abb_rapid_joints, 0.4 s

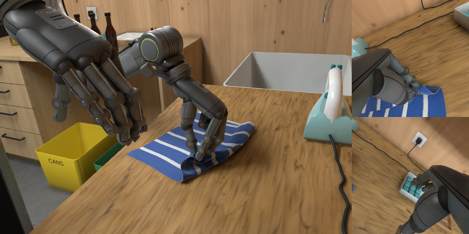R joints 42 8 113 5 -116 13, 680 -203 225, 0 0 -100, 100 0 0, 114, tips 18 -13 147, 25 124 148, 5 125 149, -15 125 145, -33 123 122. L joints 38 -10 81 -7 -82 24, 743 28 44, -7 -22 -97, -99 -10 9, 0, tips 18 -45 148, 29 -58 149, 7 -58 150, -12 -51 66, -26 -50 60. Torso joints 851. Camera 961 -512 410, -40 81 -43, 91 41 -7
T_ROB_R: MoveAbsJ [41.7,8.1,112.7,5.1,-115.8,13.3], vmax, fine, tool0;
T_ROB_R: g_MoveTo 114.2;
T_ROB_R: Set_thumb [17.7,-12.6,147.0];
T_ROB_R: Set_index [25.1,124.1,148.4];
T_ROB_R: Set_middle [4.7,124.6,149.1];
T_ROB_R: Set_ring [-14.9,125.1,144.7];
T_ROB_R: Set_little [-33.4,123.0,122.4];
T_ROB_L: MoveAbsJ [37.7,-10.3,80.6,-6.7,-82.4,24.0], vmax, fine, tool0;
T_ROB_L: g_MoveTo 0.0;
T_ROB_L: Set_thumb [17.8,-44.7,148.4];
T_ROB_L: Set_index [29.2,-57.7,149.0];
T_ROB_L: Set_middle [7.3,-57.9,149.6];
T_ROB_L: Set_ring [-11.9,-50.9,66.4];
T_ROB_L: Set_little [-26.1,-49.9,60.2];
Set_torso [851.2];

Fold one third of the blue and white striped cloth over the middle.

T_ROB_R: MoveAbsJ [41.7,8.2,112.7,5.1,-115.8,13.3], vmax, fine, tool0;
T_ROB_L: MoveAbsJ [35.8,-10.4,81.0,-4.7,-80.2,22.2], vmax, fine, tool0;
T_ROB_L: Set_thumb [19.0,-61.4,142.8];
T_ROB_L: Set_index [26.3,-51.6,146.3];
T_ROB_L: Set_middle [6.8,-50.5,145.8];
T_ROB_L: Set_ring [-12.2,-51.2,66.5];
T_ROB_L: Set_little [-25.3,-49.1,60.7];
